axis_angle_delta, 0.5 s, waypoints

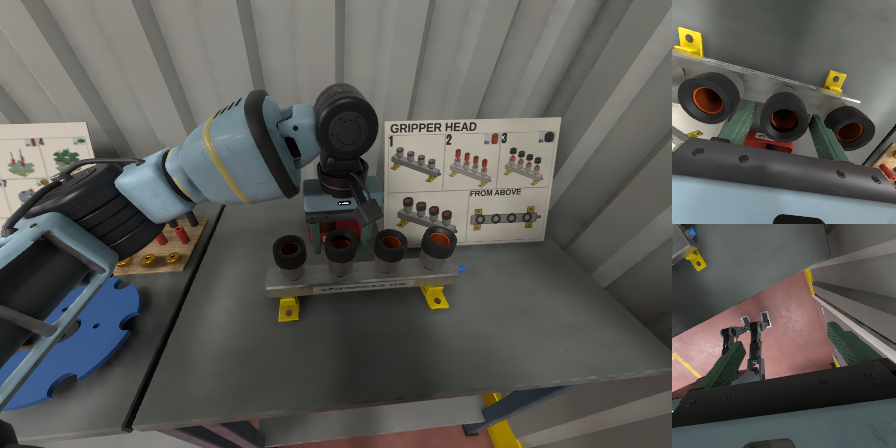R 331 -397 310, 0 0 -100, 0 -100 0, 110. L 495 36 145, 0 0 -100, -23 97 0, 71. Base. Head 7 41. Camera 204 10 450, 74 9 -66, 12 -99 0

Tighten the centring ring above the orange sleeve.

left position: -0.1 0.0 0.0; rotation: 0.00 0.00 1.00 35.2
base: 0.0 0.0 0.0
head: -0.1 0.1
